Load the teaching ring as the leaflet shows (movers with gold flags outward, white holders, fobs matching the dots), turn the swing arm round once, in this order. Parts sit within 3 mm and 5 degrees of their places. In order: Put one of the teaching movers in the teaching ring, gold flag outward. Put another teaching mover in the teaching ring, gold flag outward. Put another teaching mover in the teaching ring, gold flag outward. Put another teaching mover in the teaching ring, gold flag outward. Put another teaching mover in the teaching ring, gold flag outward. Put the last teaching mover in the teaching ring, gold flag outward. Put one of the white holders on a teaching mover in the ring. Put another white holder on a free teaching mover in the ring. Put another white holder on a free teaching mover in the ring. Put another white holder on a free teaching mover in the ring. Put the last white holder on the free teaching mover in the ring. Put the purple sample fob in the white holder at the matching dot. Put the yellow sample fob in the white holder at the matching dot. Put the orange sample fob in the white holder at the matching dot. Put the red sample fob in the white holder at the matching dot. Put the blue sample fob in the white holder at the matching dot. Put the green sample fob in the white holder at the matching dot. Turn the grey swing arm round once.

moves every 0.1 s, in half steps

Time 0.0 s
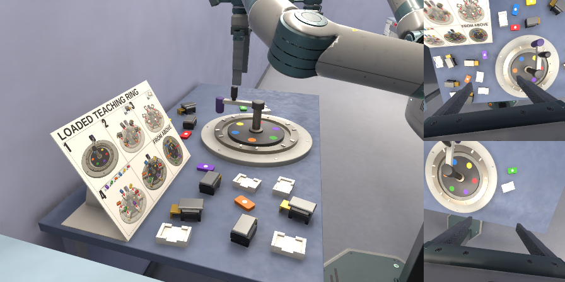C528 R595565561500600500523500597128e676486588 L521562465500600500523500597128e541524387

R502498496 L502498496
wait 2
Re494494502 Le499500503
R502498499e492492503 L502500499e498498501
Re491488504 Le497494499
R502500499e489484505 Le497494499
Re489482505 Le496492498
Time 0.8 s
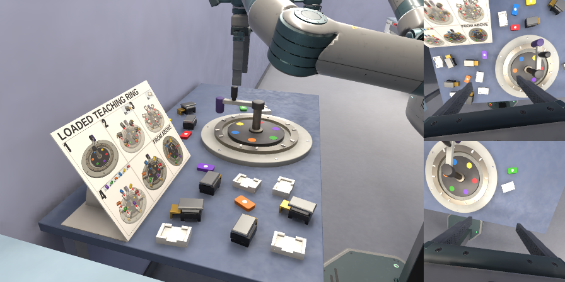C528 R595566561500600500523500597128e675485588 L521562465500600500523500597128e541523387

Re487478506 Le496490498
Re488476508 Le495488496
R502498496e487474509 L502500496e495486496
Re484472509 Le497486495
Re484468509 Le497484495
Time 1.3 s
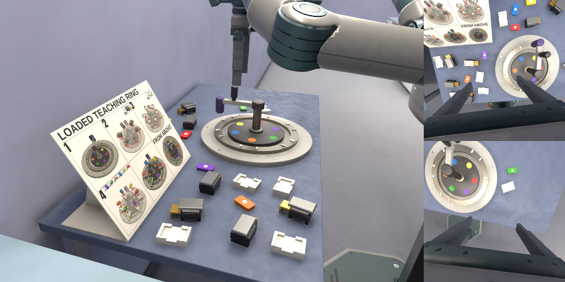C528 R595566561500600500523500597128e674480590 L521562465500600500523500597128e540520386

Re482466510 Le497482495
Re481464511 Le497480495
Re481462511 Le498480497
Re480462509 Le498480497
Re478464508 Le498480497
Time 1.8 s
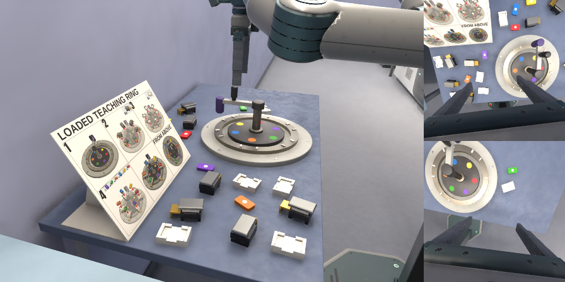C528 R595566561500600500523500597128e671473592 L521562465500600500523500597128e539516384

Re478466508 Le498480497
Re478466508 Le499482498
Re478466508 Le499482498
Re476464507 Le499480498
Re476464507 Le499480498
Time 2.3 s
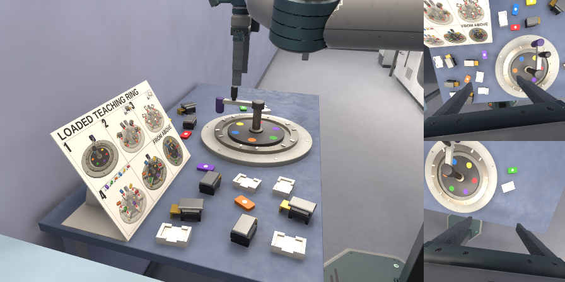C528 R595566561500600500523500597128e668466593 L521562465500600500523500597128e539512383

Re473464506 Le502478499
Re473464506 Le502478499
Re473464506 Le502478499
Re472464505 Le502478499
Re472464505 Le503478501
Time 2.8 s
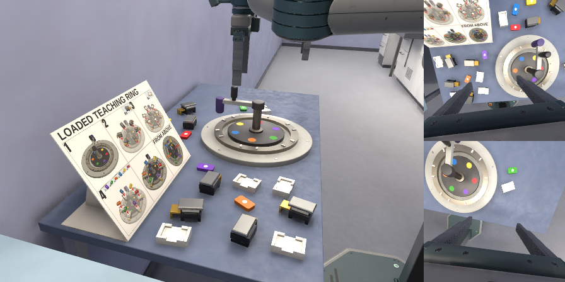C528 R595566561500600500523500597128e663459595 L521562465500600500523500597128e539508382

Re471464503 Le503478501
Re471466503 Le503478501
Re471468503 Le503480501
Re471468503 Le504480502
Re471468503 Le504478502
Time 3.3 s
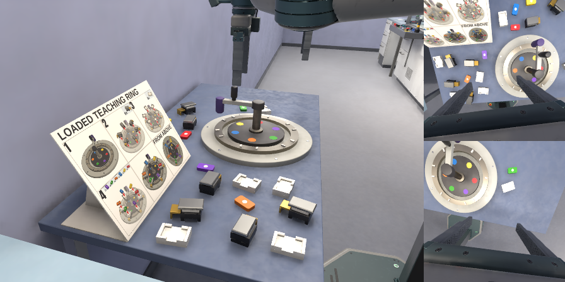C528 R595566561500600500523500597128e659452595 L521562465500600500523500597128e539503382

R503496498e471468503 L503496498e504478502
Re472474502 Le504482502
Re477478501 Le502484503
Re481484501 Le502490503
Re483488500 Le502492503
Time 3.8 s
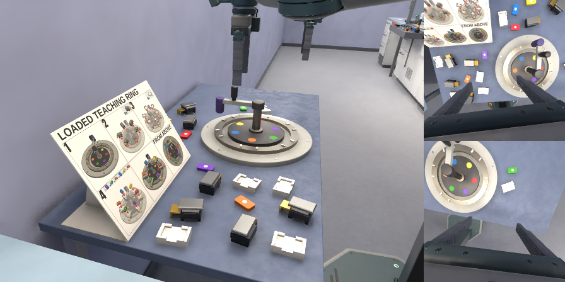C528 R596566561500600500523500597128e654447596 L521562465500600500523500597128e540499382

R501494497
Re487492499 L501496497e502494503
hold
hold
hold
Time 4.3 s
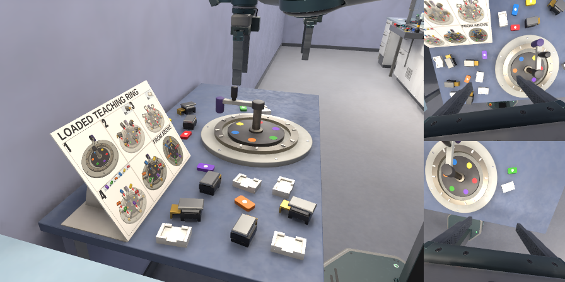C528 R595566561500600500523500597128e653446596 L521562465500600500523500597128e540498382

hold
hold
B503495505
B510486516
B519476528
B526466538
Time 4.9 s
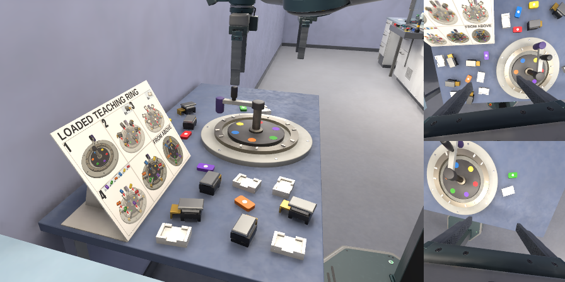C528 R590565562500600500520500598128e643446601 L519561463500600500520500598128e540498382

B532459547
B536453554
B539451557
B540450558
B539452557
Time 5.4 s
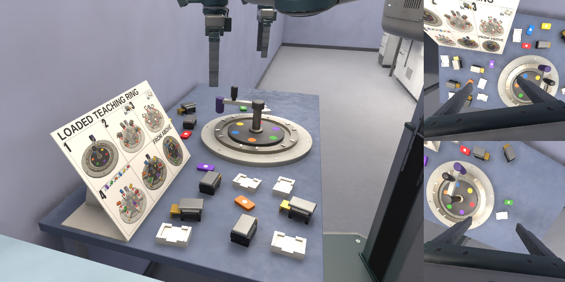C528 R549566572500600500499500600128e596446619 L500562460500600500499500600128e538498384

B535455553
L504498495 B530461546
B524469536
B517478525
B508489513
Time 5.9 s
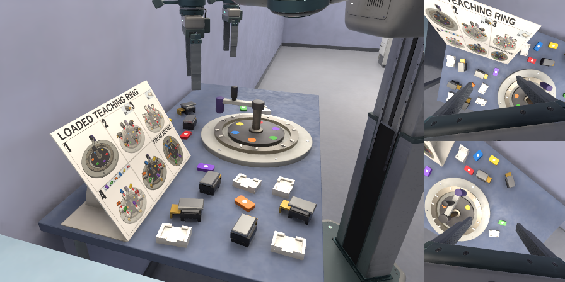C528 R518566572501600500483500599128e558445626 L486562454501600500483500599128e537498384

hold
hold
hold
hold
hold
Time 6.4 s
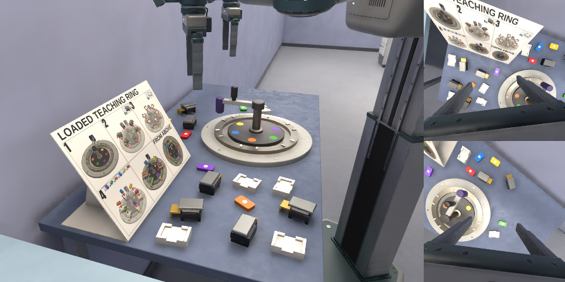C528 R518565571500600500483500598128e557446626 L488562452500600500483500598128e537498384

hold
hold
hold
hold
hold
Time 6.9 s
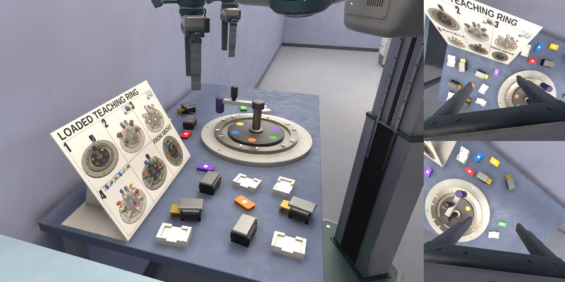C528 R517565571500600500483500598128e557446626 L487562453500600500483500599128e537498384

hold
hold
hold
R503498501
R503496505501504502500
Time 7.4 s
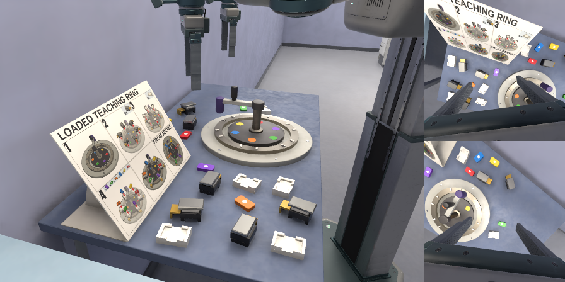C528 R517566571500600500483500598128e557446626 L487562453500600500483500599128e537498384

R503496515501510502500
R503494525502514503500
R502496535502520503500
R502496545503526505500
R503498554505530504500e534506525
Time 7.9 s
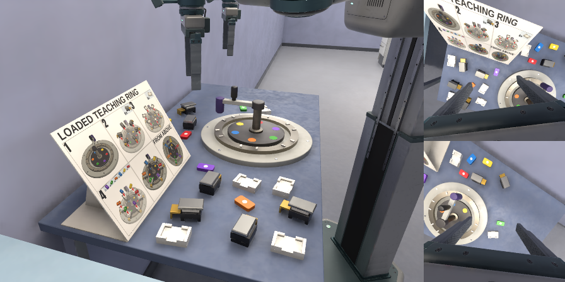C528 R517565576499600501491499600128e561447630 L487562453500600500483500598128e537498384

R505498560505536504500e537510526
R508500565505540504500e542514529
R512504567503544505500e550524534
R517510566503548505500
R521516566501550504500
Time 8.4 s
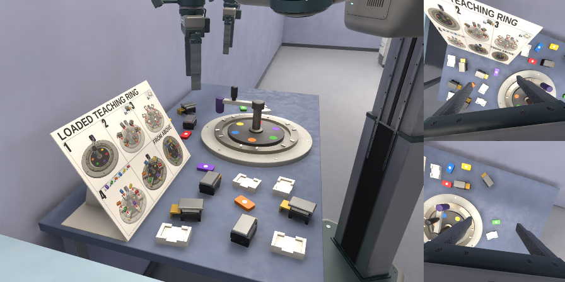C528 R518566589496600504520497598128e572451636 L487562453500600500483500598128e537498384

R523520562501552504500e554548536
R524528556499554503500e550558534
R526534548499554503500e549566532
R527542540498556501500e545576530
R526546528497554499500e540586526
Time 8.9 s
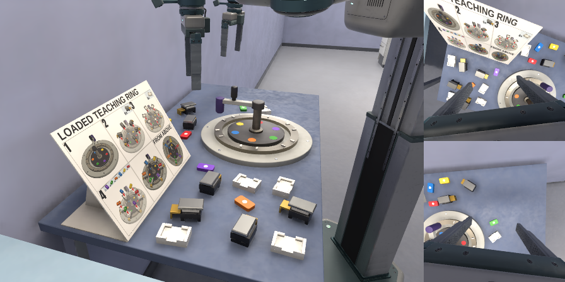C528 R522571600496600504551498586128e583462644 L487562453500600500483500598128e537498384

R525552515496554498500e536596524
R523558501496550498500e527602518
R518560488494548499500e521610512 L503498498e499502503
R513562477494546499500
R508560465494544499500
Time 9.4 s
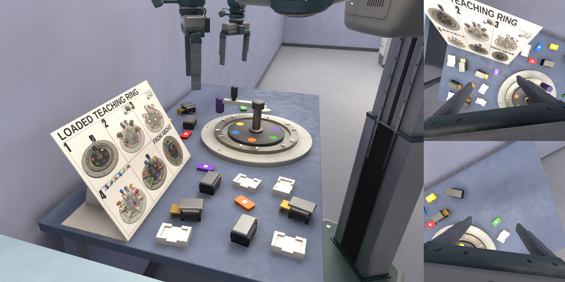C528 R526582602498600502578500562128e589479647 L487562453500600500483500598128e537498384

R503560454495540496500e490610492
R498556448498536497500e481606486
R492552440498532497500e472600480
R487546436499530498500e464588476
R485540435499526498500e460576474
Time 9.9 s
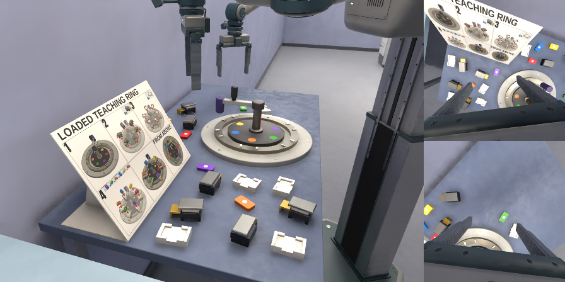C528 R525595592501600499593500538128e585498645 L487562453500600500483500598128e537498384

R483534436499524498500e459570472
R481530438500520500500e458564471
R482524439500518500500e457556469
R480520443501514502500e457546469
R482514449501512502500e458538471
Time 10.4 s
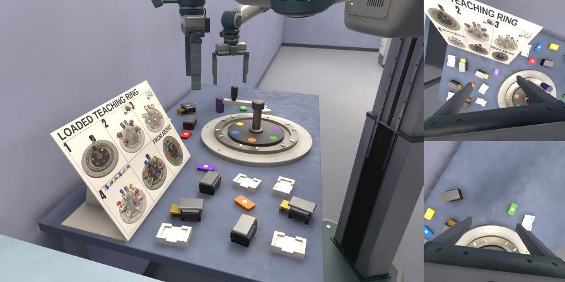C528 R521601581501600499597499525128e577510639 L487562453500600500483500598128e537498384

R483510454501510502500e462532473
R486508461501508502500e467526477
R488504469501508502500e472520480
R492502474e477514484
R496500483501504502500
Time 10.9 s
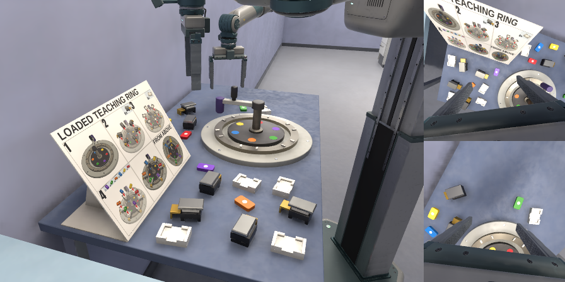C528 R518604572501600500598500518128e571515635 L487562453500600500483500598128e537498384

R498498489
hold
hold
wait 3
R505496497
hold
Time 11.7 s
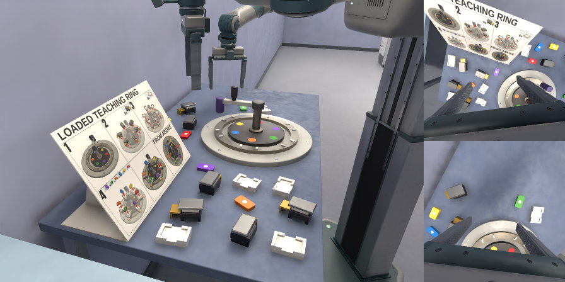C528 R517604571500600500598500517128e571515634 L487562453500600500483500598128e537498384

hold
hold
L503512491
R497498495500502500494 L504530478500502500482
R478498479500506500500 L506558445500506500500
R452500458500512500460 L506584413500510500460
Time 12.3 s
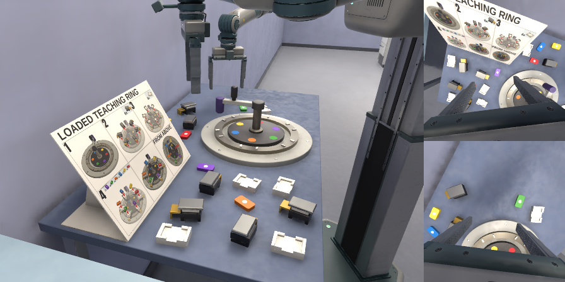C528 R517604571500600500599500516128e570516634 L487566450500600500484500599110e538500382

R420500429500522500460 L504606383501514502460
R394500406500528500460 L502622362501516502471
R375506392500534500460 L503634350500518500500
R367516388501536502466 L506642343500518500500
R370534393501534502500 L510642345500518500500
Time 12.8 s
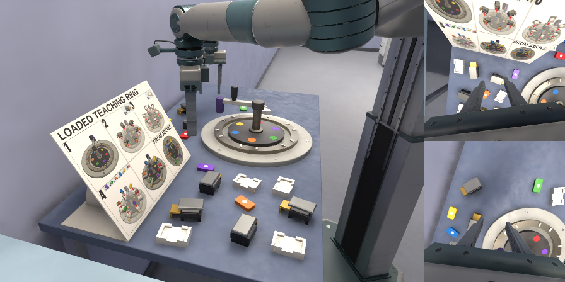C528 R496605554501600499600499498053e553529617 L487590425501600500494500600054e549511368

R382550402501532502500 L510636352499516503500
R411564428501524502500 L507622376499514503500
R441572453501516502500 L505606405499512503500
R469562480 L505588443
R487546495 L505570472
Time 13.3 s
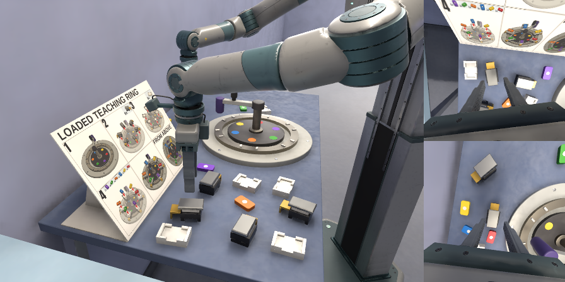C528 R478617540502600500598498482053e541538596 L487615401500600501504499600054e558520361

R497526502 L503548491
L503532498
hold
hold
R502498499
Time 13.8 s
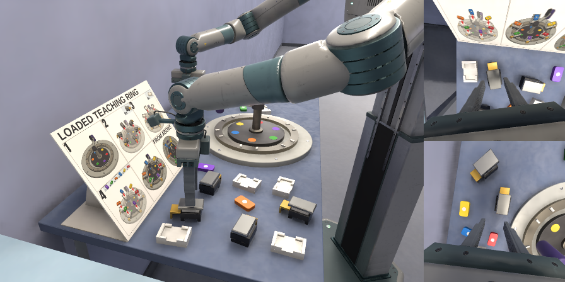C528 R478620540501600500598499482053e541540595 L488621400500600500504500600054e559524362

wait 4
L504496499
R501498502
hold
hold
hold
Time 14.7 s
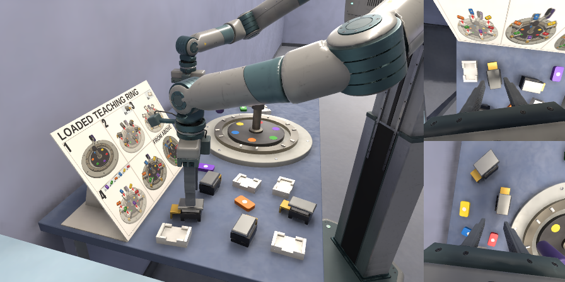C528 R477620540500600500598499482053e541540595 L488621400500600500504500600054e559523362

R507492507
R513488515
R526482538
R537480554
R541484564500498500500
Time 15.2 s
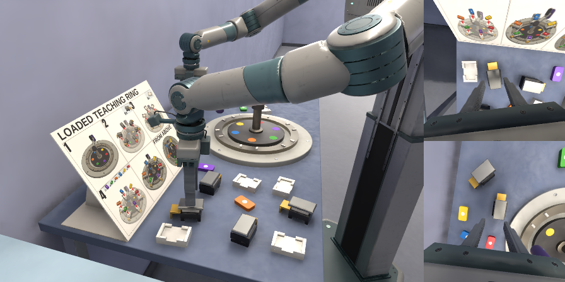C528 R481618546500600500598500482053e544538600 L488621400500600500504500600054e559523362

R537490557
R524500539
R514512520
R507516507500500500500
R506516501
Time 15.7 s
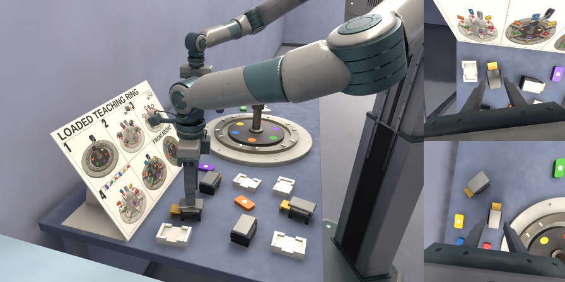C528 R485619552500600500598500483053e549536607 L488621400500600500504500600054e559523362

L503498501
hold
hold
R503498501
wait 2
R503508501 L502508499
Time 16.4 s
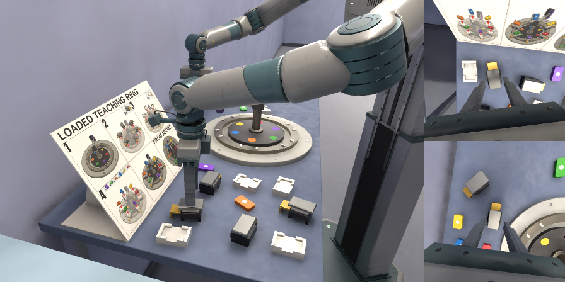C528 R485620552500600500598500483053e549537607 L488621400500600500504500600054e559523362

R503520501 L502518499
R503534501 L500530500
R500540500 L499536503
R501538502 L501534502
R503530501 L503526501
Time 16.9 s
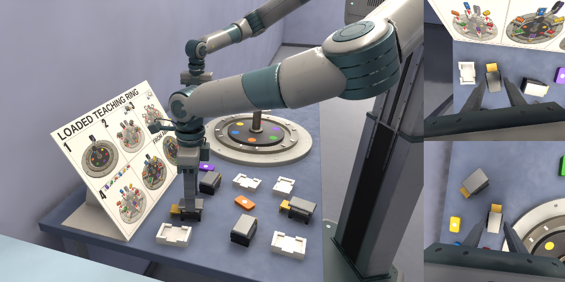C528 R485626553500600500598500482053e550539605 L488626401500600500505500600054e558526365

R502520499 L503516498
R502510499 L504508499
hold
hold
hold
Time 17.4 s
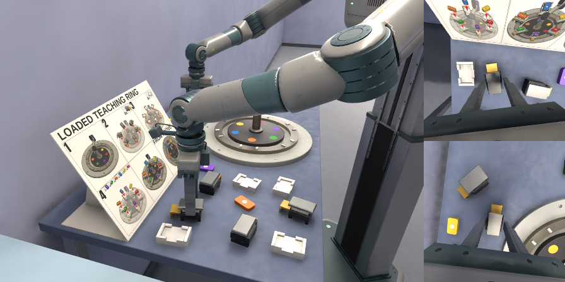C528 R485630553500600500598500483053e550540604 L488629401500600500504500600054e558527366

R503498501500502500475 L502498499500500500475
hold
hold
hold
R502498499
hold
hold
L503498501
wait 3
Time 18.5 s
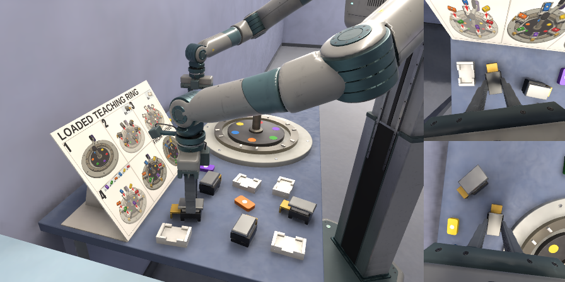C528 R485630553500600500598500482038e550540604 L488629401500600500504500600038e558528366

hold
R501498497e483482500
Re473466504
R502498499e467454505
Re467452505
Re466450504
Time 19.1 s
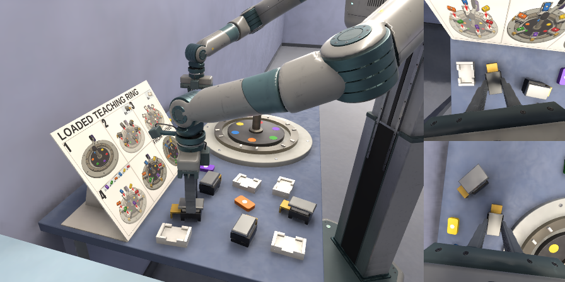C528 R485630553500600500598500482038e546534606 L488629401500600500505500600038e558528366

Re467452501
Re467452498
Re468452495
Re469456494
hold
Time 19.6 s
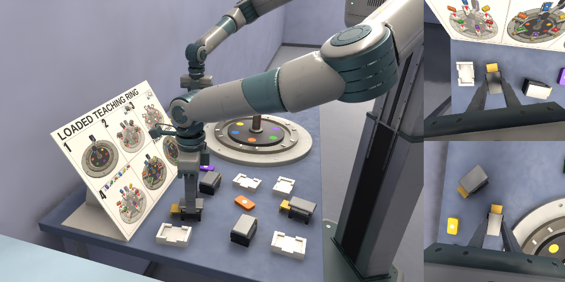C528 R485630553500600500598500482038e540524606 L488629401500600500504500600038e558527366

hold
hold
hold
hold
R510482500 L502482499
R520462501 L502462503500498500500
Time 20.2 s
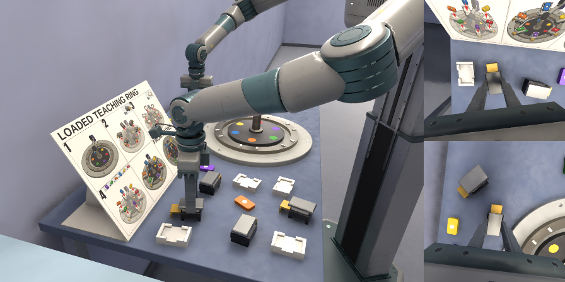C528 R485629553500600500598500482038e539522607 L488629401500600500505500600038e558527365

R549430500501502502500 L510432518500490500500
R580402500 L524410539500482500500
R615386498500504500500 L542392568500466500500
R640382496499506498500 L559388596500454500500
R655400493499508498500 L569400618500442500500
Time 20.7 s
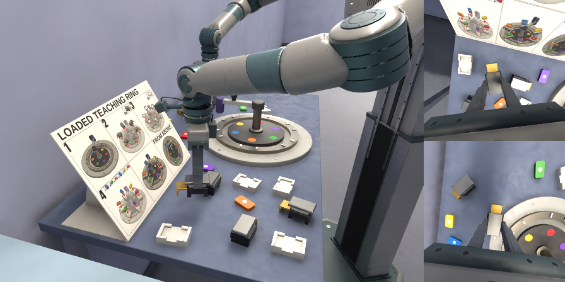C528 R501612553499600500598501480038e546514619 L493613409499600500489500599038e559521360

R661422494501508497500 L575422630502438499500
R662454495501508497500e549478546 L581452639502434499500
R660478497501508497500e545490537 L583474642502434499500
R662504495e544506528 L584488644502432499500
R660522492499506498500e541520520 L585492645502432499500
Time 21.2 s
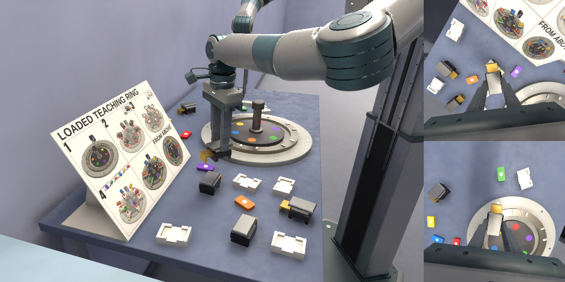C528 R529603552499600500597501475038e557510628 L506603433499600500452500588038e556524367

R648542493499506498500 L585494645502432499500
R625558492499506498500 L587498644502434499500
R590564494 L585510641500434500500e488572603
R557562495 L581526636500434500500
R531550496500502500500 L572546623500440500500
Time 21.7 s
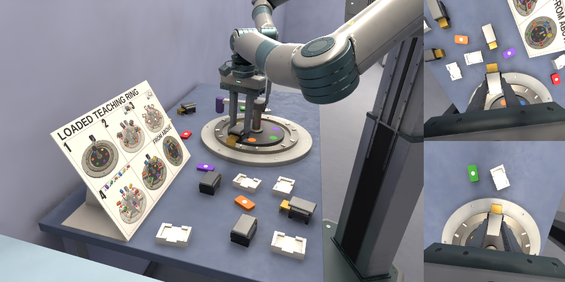C528 R553613551500600500596500471038e563517629 L523603462500600500418500557038e552536385

R516536499 L560560602503448501500
R507520500 L544568571503462501500
L531566544501476502500
L519552521
L512538506
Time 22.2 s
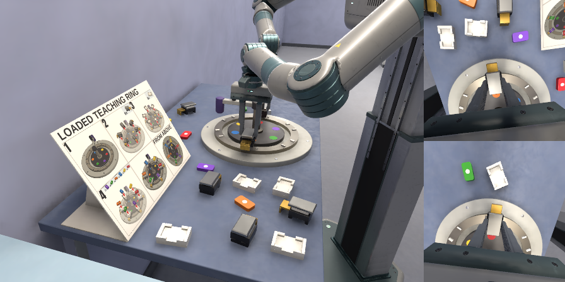C528 R556619551500600500596500471038e563520629 L533617479500600500405500530038e556548398

hold
hold
hold
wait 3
L502498496
hold
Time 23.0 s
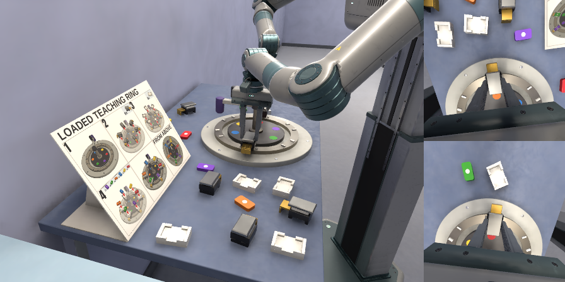C528 R556619551500600500596500471038e563520629 L533620479500600500404500530038e557549398

hold
hold
R503504498 L503502498
R502510499 L504506499
R502516499 L504512499502498499500
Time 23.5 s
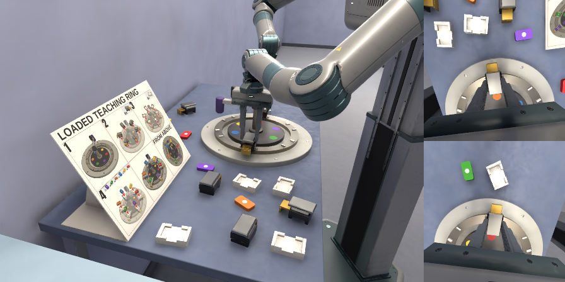C528 R556620550500600500596500471038e563520628 L534620479500600500404500530038e557550398

R501520502 L503514501
R500520500 L502514499
R502518499 L503514498
R502512499
L503504498
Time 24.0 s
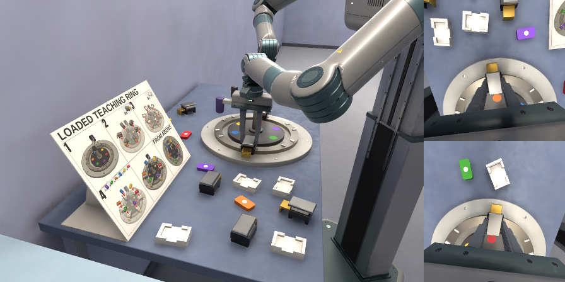C528 R555624551500600500596500471038e563522628 L534623479500600500404500529038e558551398

hold
hold
R502498499
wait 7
R502498499500500500514 L502502499500500500514
L502502499500500500513
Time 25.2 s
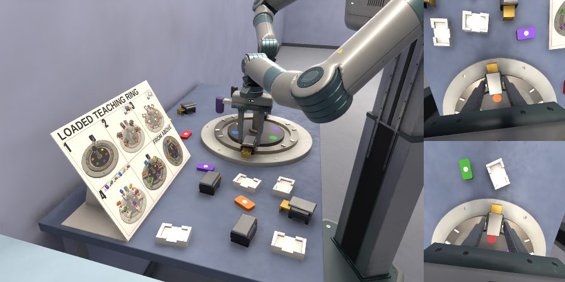C528 R555624551500600500596500471052e564522628 L534624479500600500404500529052e558551398

L502500499
hold
L502492496
R503492501 L501476487
R501484502 L500454471500502500500
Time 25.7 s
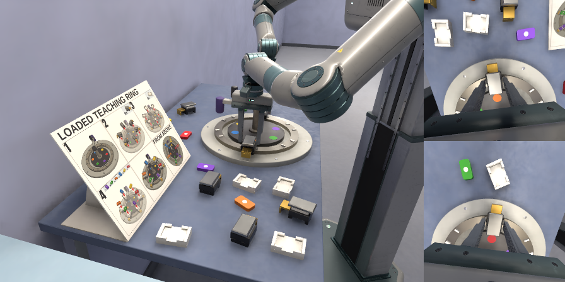C528 R555623551500600500596500471052e564522628 L534622478500600500404500529051e558551397

R492468503500504500500 L495422433500504500500
R474454508500508500500 L491402395500506500504
R436440520500516500500 L486402359500508500500
R397432534500522500500 L487418339500508500500
R363432548500530500500 L483448327499510498500
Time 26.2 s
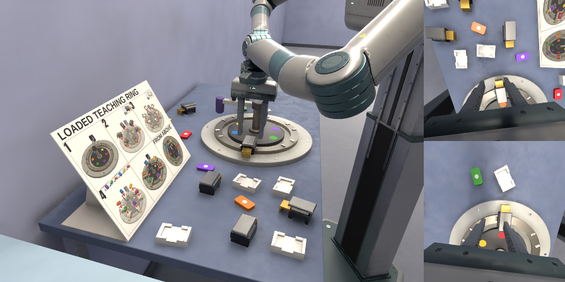C528 R545614555500600500593500463052e563515631 L531605456500600501406499533055e559540378

R343436554500536500505 L482474323499510498500
R334446556500538500500e476456500 L479494321499508498500
R333456557501538502497e465468488 L479502321500508500503
R329472559501538502500 L482504323500508500500
R329484562501540502500 L487504322500510500500
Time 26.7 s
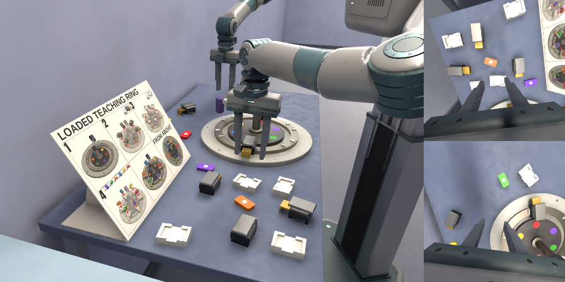C528 R512605567501600500580499440054e559507631 L526604421500600500408500539058e572529352

R331494561501540502500 L487506322498510501496
R335506560501538502500 L486514325498510501500
R343530557501536502500 L486536335498508501500
R358554554501532502500 L490558354500506500500
R391572543502526503500 L493574388500504500500
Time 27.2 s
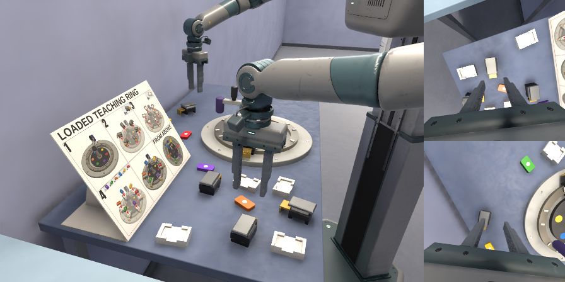C528 R482608577501600499564499423054e548510622 L523609391500600500410500544054e586521338

R431578530 L497576425498504501500
R466566518502508503500 L497562461
R490550510 L498544482
L500526493
R503514501
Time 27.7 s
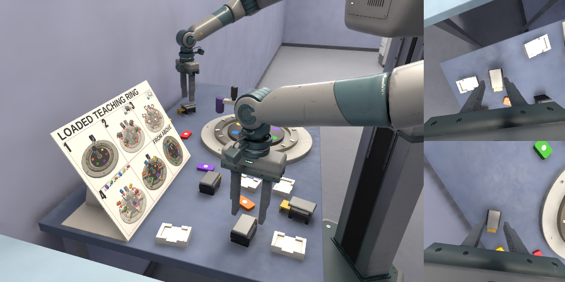C528 R473621581501600500558499419054e544517615 L522621381500600500411500546054e589524338

hold
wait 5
L501498502
R503496501
hold
hold
